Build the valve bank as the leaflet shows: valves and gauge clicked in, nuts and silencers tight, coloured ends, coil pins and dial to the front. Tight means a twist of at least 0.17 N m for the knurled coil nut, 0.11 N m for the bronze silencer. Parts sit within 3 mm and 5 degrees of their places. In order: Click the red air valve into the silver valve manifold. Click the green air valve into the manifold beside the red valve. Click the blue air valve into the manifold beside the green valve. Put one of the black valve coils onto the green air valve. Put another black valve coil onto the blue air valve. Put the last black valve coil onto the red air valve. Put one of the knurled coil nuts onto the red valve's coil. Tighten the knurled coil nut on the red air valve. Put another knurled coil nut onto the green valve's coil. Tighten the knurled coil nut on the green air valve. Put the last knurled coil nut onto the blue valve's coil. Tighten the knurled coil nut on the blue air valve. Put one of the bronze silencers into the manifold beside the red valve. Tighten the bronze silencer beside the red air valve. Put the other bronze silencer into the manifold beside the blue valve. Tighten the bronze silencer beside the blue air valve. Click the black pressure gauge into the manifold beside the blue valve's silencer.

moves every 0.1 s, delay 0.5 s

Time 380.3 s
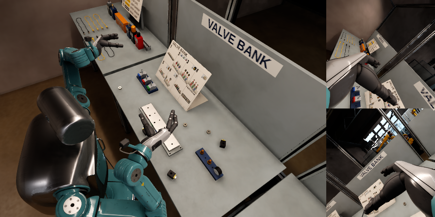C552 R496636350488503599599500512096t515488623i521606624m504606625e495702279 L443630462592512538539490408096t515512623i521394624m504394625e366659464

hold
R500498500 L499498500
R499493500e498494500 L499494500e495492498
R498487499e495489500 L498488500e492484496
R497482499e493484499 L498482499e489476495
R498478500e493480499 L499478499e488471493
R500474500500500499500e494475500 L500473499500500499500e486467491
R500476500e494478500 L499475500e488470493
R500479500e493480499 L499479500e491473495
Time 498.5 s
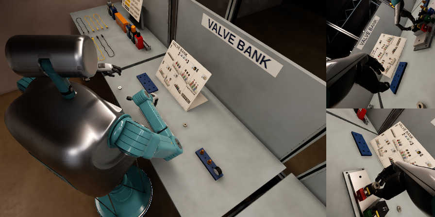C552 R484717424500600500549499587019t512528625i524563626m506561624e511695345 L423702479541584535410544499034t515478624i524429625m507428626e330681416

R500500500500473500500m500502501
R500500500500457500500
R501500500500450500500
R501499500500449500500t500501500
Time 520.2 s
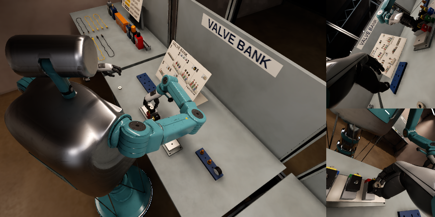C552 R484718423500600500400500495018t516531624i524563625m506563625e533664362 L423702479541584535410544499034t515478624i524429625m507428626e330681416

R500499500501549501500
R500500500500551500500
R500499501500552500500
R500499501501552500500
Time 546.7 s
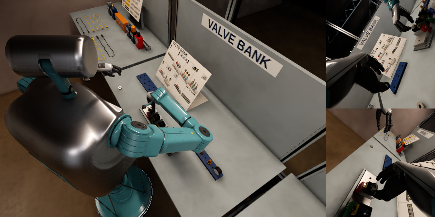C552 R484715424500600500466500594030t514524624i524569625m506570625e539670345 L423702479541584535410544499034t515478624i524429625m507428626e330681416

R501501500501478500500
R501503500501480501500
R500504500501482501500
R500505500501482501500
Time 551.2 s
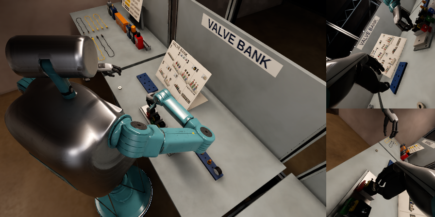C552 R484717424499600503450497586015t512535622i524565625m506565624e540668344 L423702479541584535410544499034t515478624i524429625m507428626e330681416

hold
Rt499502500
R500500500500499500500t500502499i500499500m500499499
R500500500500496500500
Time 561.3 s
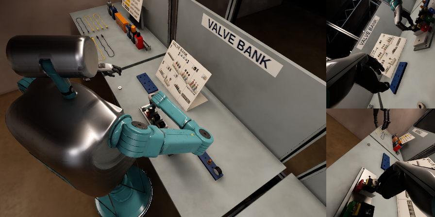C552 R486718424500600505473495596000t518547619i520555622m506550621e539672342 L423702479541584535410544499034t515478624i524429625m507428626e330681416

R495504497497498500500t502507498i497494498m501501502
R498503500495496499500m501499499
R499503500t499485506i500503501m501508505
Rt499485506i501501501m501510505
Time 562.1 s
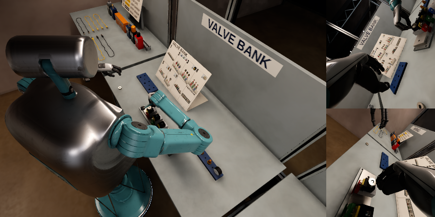C552 R486717424500600503474497597000t516552618i523555624m505546620e539671344 L423702478541584535410544499034t515478624i524429625m507428626e330681416

hold
Rt499497502
Rt500497501
hold
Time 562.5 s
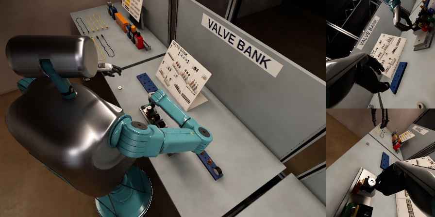C552 R486717425500600502473498596000t516540623i524556625m506555625e539671344 L423702479541584535410544499034t515478624i524429625m507428626e330681416

hold
R502500501499499500500t501499500
R505497503498498500500t502499500
R506495504
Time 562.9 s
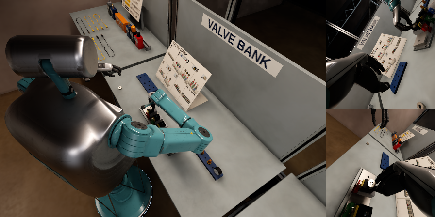C552 R486717425500600502473498596003t514538624i524556625m506556625e539671344 L423702479541584535410544499034t515478624i524429625m507428626e330681416

R505494502t501501500
R502493500t500502500
R498493498t500499500i500502500m500503500
R495495496
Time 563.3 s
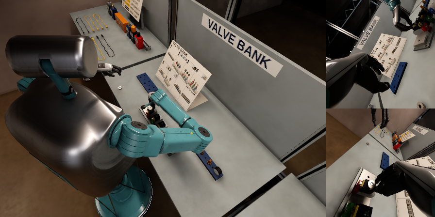C552 R486716425500600501472499596005t514536625i524556625m506556625e539670345 L423702479541584535410544499034t515478624i524429625m507428626e330681416

R493497495m500502500
R492499496
R493500497
R496501498
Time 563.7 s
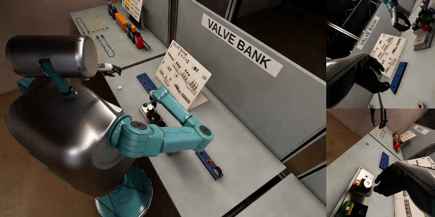C552 R488714426500600500472500596005t516537625i524556625m506556625e540669345 L423702479541584535410544499034t515478624i524429625m507428626e330681416

hold
hold
hold
R496500497
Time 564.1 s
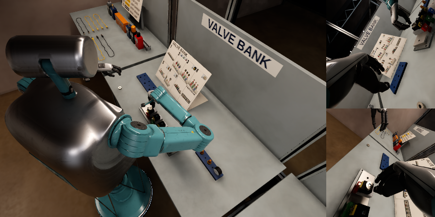C552 R485713424500600500472500596008t515535625i524558625m506558625e539669346 L423702479541584535410544499034t515478624i524429625m507428626e330681416

R493502495
R494504495
R496505497
R498505499
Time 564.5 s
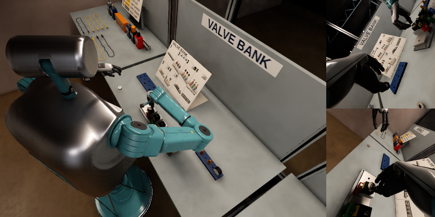C552 R484713423500600500472500596008t515535625i524558625m506558625e539669345 L423702479541584535410544499034t515478624i524429625m507428626e330681416

R499505500
R501505500
R502505500
R503505501m500503502
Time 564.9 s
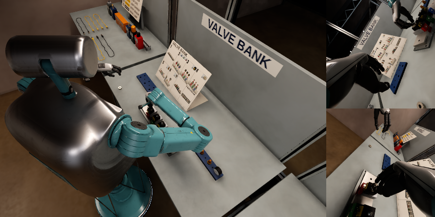C552 R482714422500600500472500596008t515535625i524558625m506558625e539671345 L423702479541584535410544499034t515478624i524429625m507428626e330681416

R504505502
R505505502t500501499m501504503
R505505502
R504504501m501505503
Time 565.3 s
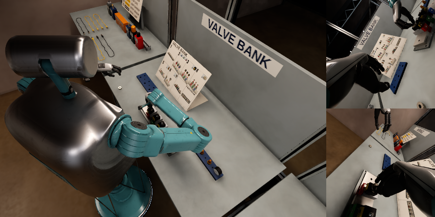C552 R482715422501600501472499596008t515535625i524558625m506556624e538671345 L423702478541584535410544499034t515478624i524429625m507428626e330681416

R503504501
Rm500505503
R502504500
Rm500505503
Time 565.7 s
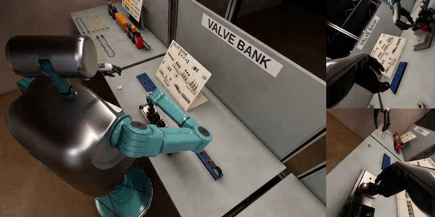C552 R483715423500600501472499596008t515535625i524558625m506557624e539671345 L423702479541584535410544499034t515478624i524429625m507428626e330681416

hold
R502505499m500505503
R502506499
R502508498
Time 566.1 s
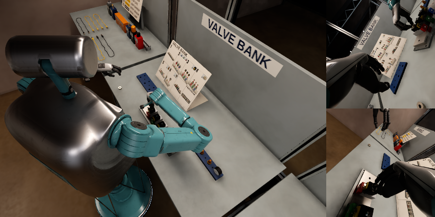C552 R484715424500600501471499596008t515536624i524558625m507558625e539671345 L423702478541584535410544499034t515478624i524429625m507428626e330681416

R502510498
R501511497
R501513497m500506503
R501511498
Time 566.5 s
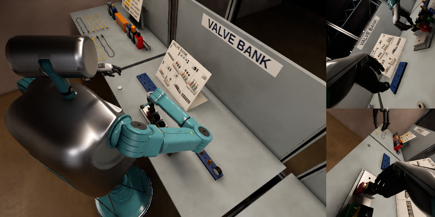C552 R484715424500600501471499596008t515536624i524558625m506558625e539671345 L423702478541584535410544499034t515478624i524429625m507428626e330681416

Rt500500501
Rm501507504
hold
hold
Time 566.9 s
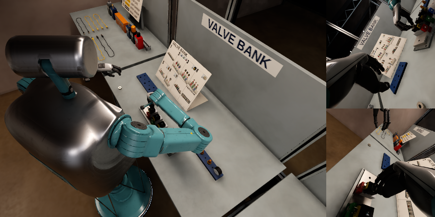C552 R484716423500600502471499596007t515536624i524558625m506557625e539671344 L423702478541584535410544499034t515478624i524429625m507428626e330681416

R501512498
R501513498
R501514498t499499500m501508505
R501515498
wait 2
R501512497m501510505
R501507498
R501503498
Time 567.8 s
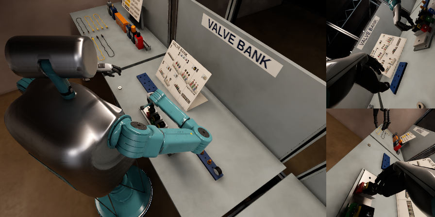C552 R484716424501600502471498596008t515535625i524558625m506557624e539671344 L423702478541584535410544499034t515478624i524429625m507428626e330681416

R500500499t499497500i500503500m500513505
R500499499501495501500t500492500i500508500m500519503
R500500500503491502500t500492500i500509500m500521502
R501500500503490501500m500504498
R501500500501490501500m500494497
R501500500500491500500m500491497
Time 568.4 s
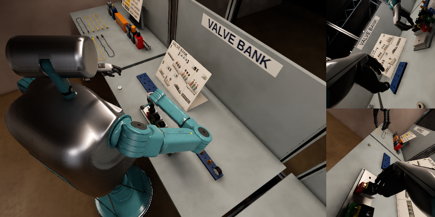C552 R484716423501600501472499596008t515535625i524558625m507558625e539671345 L423702479541584535410544499034t515478624i524429625m507428626e330681416

R500501500500493500500
R500501500500495500500
R500502500500497500500
R500504500500497500500
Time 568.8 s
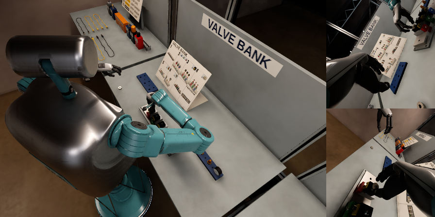C552 R484716423499600504462496592029t515528625i524566625m507577628e540670343 L423702479541584535410544499034t515478624i524429625m507428626e330681416

R500505500
R500506500
R500506500
R500504500
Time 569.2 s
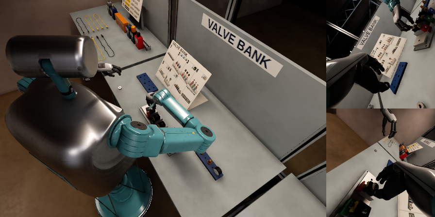C552 R484716423499600504452496587026t515527625i524567625m507568625e541668343 L423702479541584535410544499034t515478624i524429625m507428626e330681416

hold
hold
Rt500503500i500498500m500497500
Rt500505500i500495500m500495500
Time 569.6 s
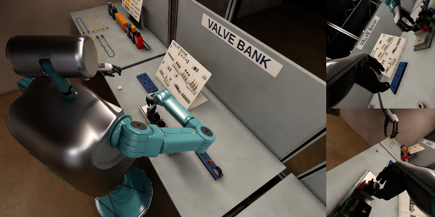C552 R484718423498600504450496586026t515527625i524567625m507568625e541668343 L423702479541584535410544499034t515478624i524429625m507428626e330681416

hold
Rt501500500i500495500m500495500
Ri499500500m500495500
Rt501506498i499498499m500499499
Rt501516496i499495498m499496498
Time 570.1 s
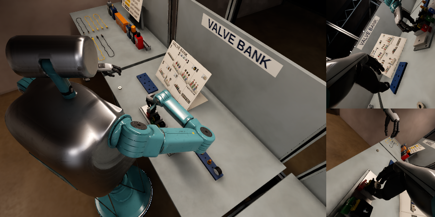C552 R484719423498600504450496586024t515528625i524567625m507567625e541669343 L423702479541584535410544499034t515478624i524429625m507428626e330681416

Rt502523493i499491497m499493496
Rt501518495i499492498m499494497
hold
hold
Rt501519494i498491497m500493497
